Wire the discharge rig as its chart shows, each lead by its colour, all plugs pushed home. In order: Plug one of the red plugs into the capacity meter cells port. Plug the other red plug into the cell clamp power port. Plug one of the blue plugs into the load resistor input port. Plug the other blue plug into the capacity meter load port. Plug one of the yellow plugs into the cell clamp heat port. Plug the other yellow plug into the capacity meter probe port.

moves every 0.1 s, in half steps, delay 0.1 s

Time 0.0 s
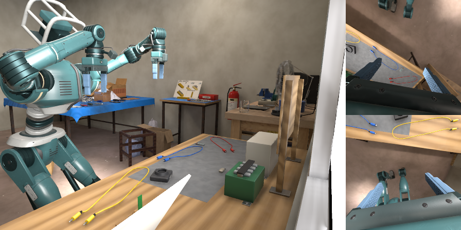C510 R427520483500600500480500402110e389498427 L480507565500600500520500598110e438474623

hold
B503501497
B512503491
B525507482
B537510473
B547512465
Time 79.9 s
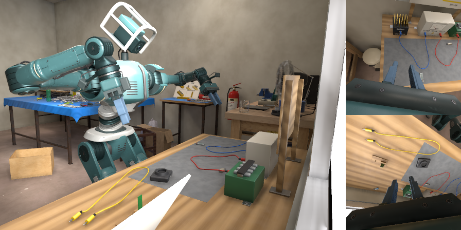C510 R466536424533594502493501600030e381507446 L563541587544577453427500431030e511510681

R487522471499532496500
R489522472499532496500
R489524472498534494500
R488524474496534495500
R488524474496532495500
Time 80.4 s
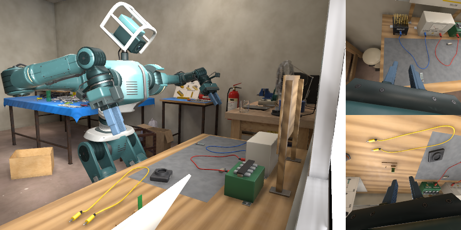C510 R463542417536593489525502597030e375509448 L563541587544577453427500431030e511510681

R488524474498532494500
R488524474498534494500
R488526476499534496500
R491526478499532496500
R489526478498532494500
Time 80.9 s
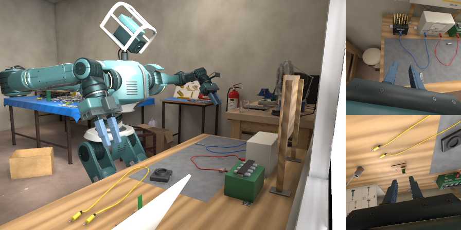C510 R460549410535591477553501585030e372510450 L563541587544577453427500431030e511510681

R489524478498534494500
R489524478497534497500
R490526480497534497500
R490526480495534497500
R487526479496534499500
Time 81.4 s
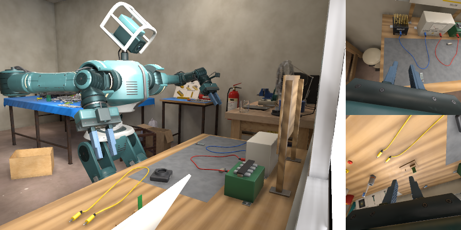C510 R457556404529589465577500564030e371510451 L563541587544577453427500431030e511510681

R490526480496532499500
R490526480496532499500
R490526482495532497500
R488526483495534497500
R488528483496534499500
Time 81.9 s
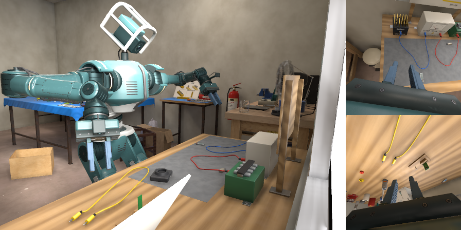C510 R454563399518587454593501538030e373510449 L563541587544577453427500431030e511510681

R491528484496534499500
R491530484496532499500
R491530484494532500500
R491530486494534500500
R492530488496534499500
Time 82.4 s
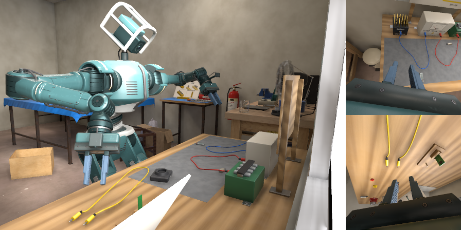C510 R451571395502584446600502507030e379511447 L563541587544577453427500431030e511510681

R490530488496534499500
R490528488496532499500e529500487
R491526490496526499500
R494518494497520499500
R497512497500514500500
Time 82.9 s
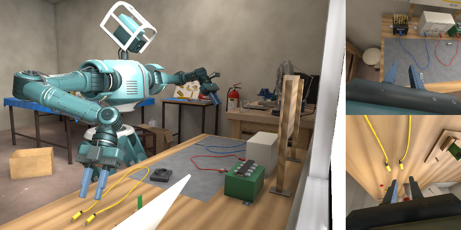C510 R449579392487582444598501479030e386512443 L563541587544577453427500431030e511510681

R499506498500510500500
R500504500
hold
hold
R500502500
R500506500
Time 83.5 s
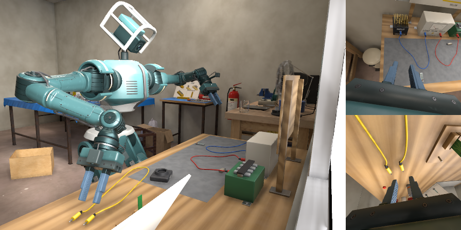C510 R449580391484582445596500473030e389512443 L563541587544577453427500431030e511510681

R500512500
R499516498
R501522497
R502526499
R503530501498498501500
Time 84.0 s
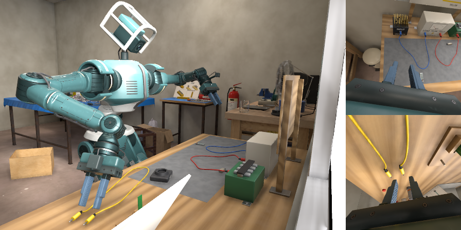C510 R449584391484582445596500473030e390513442 L563541587544577453427500431030e511510681

R500528500
R502524499
R502518499499500498500
R502512499
hold
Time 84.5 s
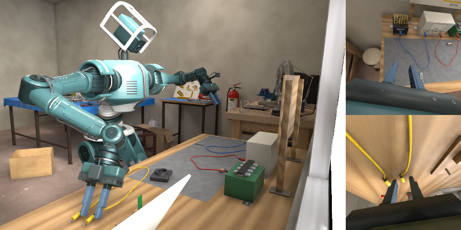C510 R449591391485582444596500473030e392515442 L563541587544577453427500431030e511510681

R500502500
hold
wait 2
R500500500500500500470
hold
hold
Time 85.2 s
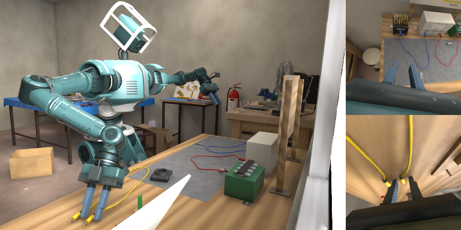C510 R449591391485582444596499473024e392515442 L563541587544577453427500431030e511510681

hold
hold
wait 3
R498492501
R498482501500498500500
R499464503498498501500
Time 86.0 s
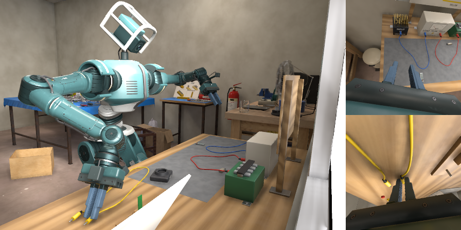C510 R449591391485582444596500473009e392515442 L563541587544577453427500431030e511510681

R500448506498498501500
R500430513496496501500
R502418518494494502500
R505416522494492502500
R509418529492490502500
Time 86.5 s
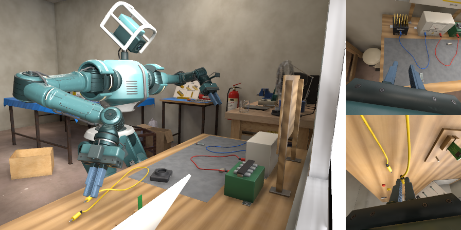C510 R449575394487580441597499477009e386512444 L563541587544577453427500431030e511510681

R512422538490490503500
R514420546490488501500
R517422555492488500500
R517426562492490502500
R519430565490488503500
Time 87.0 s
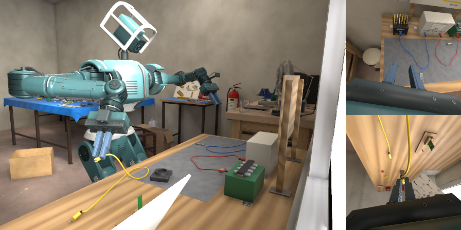C510 R452553405492575434599499487009e381509445 L563541587544577453427500431030e511510681

R520436569490488501500
R520440571492488500500
R522446571492488502500e530482488 Le500502500
R526456569494486502500
R531462572494482500500
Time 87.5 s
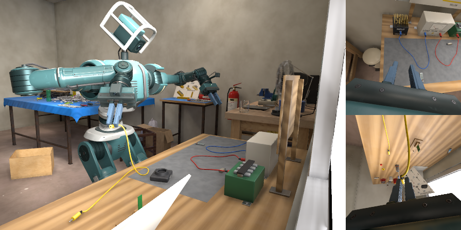C510 R457536423499569427600500499009e386507444 L563541587544577453427500431030e511510681

R539468576496480499500
R544470580498476501500e557466488
R548470586500474500500e565446494
R550470587500476500500e571436499
R555474589500476500500e580426506
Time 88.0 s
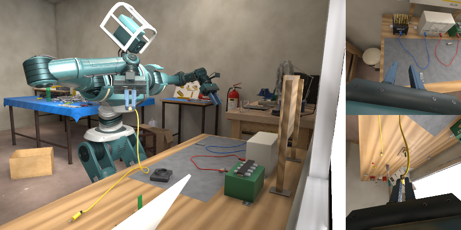C510 R467527444514566426598500519009e400499441 L563541587544577453427500431030e511510681

R561476586500474500500e577418518
R562480577499474498500e565412528
R560488569499476498500e560426531
R561496560500476500500
R564502551503474501500
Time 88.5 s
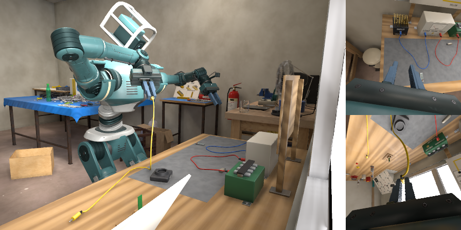C510 R483521466531564430591500541009e419478446 L563541587544577453427500431030e511510681

R572516542505472503500
R582528535506472505500e554504512
R587542529506474505500
R589552522506474505500
R585558515508474504500
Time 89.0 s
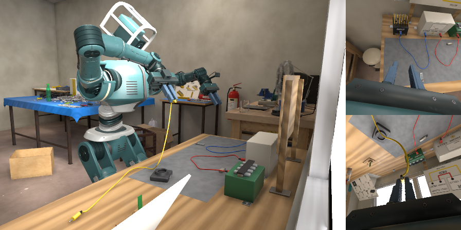C510 R503526478544568442579501561009e435477450 L563541587544577453427500431030e511510681

R580560508508474504500
R568560497506478505500e525534499
R558560484506484505500
R547564469506488505500
R538570454506490506500
